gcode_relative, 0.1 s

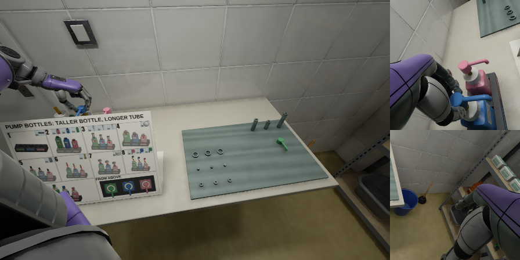R 438 -400 408, 0 0 -100, 100 0 0, 96, tips 15 -12 123, 21 106 124, 4 106 125, -13 107 122. L 249 698 188, -1 -2 -100, -94 34 1, 17, tips 15 -29 124, 23 -63 125, 6 -60 125, -10 -43 56. Base. Head 37 46. Camera 132 48 559, 56 42 -71, 60 -80 0

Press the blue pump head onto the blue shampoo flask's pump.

T2 G91 G1 X0.1 Y-0.2 Z3.3 A0.0 B0.0 C0.0 S2.2
